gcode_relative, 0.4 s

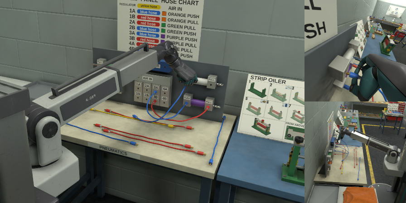R 831 -193 204, 39 13 -91, 13 -99 -9, 0, tips 16 35 106, 20 57 103, 7 32 70, -8 28 63, -17 31 56. Base. Camera -561 -793 719, 80 46 -38, 51 -86 4

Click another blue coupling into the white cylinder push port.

G91 G1 X5.8 Y3.9 Z-0.5
M100 (thumb) 1.2 6.3 -5.0
M100 (index) 2.1 -4.8 -4.8
